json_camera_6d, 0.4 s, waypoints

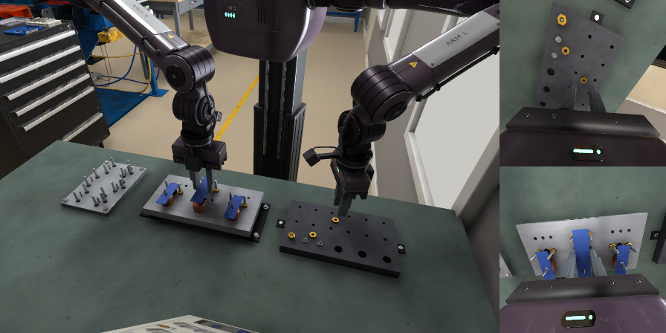R -110 45 732, 0 79 62, 96 16 -21, 27. L 205 89 688, 0 79 62, -2 -62 79, 24. Base. Camera 571, 0 -79 -61
{"right": {"position": [-0.110, 0.045, 0.732], "rotation": [0.270, -0.593, 0.758, 0.963, 0.165, -0.214], "gripper": 0.027}, "left": {"position": [0.205, 0.089, 0.688], "rotation": [-1.000, 0.014, -0.016, -0.021, -0.615, 0.788], "gripper": 0.024}, "base": [0.000, 0.000, 0.000]}

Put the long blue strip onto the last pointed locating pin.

{"right": {"position": [-0.110, 0.051, 0.736], "rotation": [0.270, -0.593, 0.758, 0.963, 0.165, -0.214], "gripper": 0.000}, "left": {"position": [0.205, 0.089, 0.688], "rotation": [-1.000, 0.015, -0.015, -0.021, -0.615, 0.788], "gripper": 0.024}, "base": [0.000, 0.000, 0.000]}
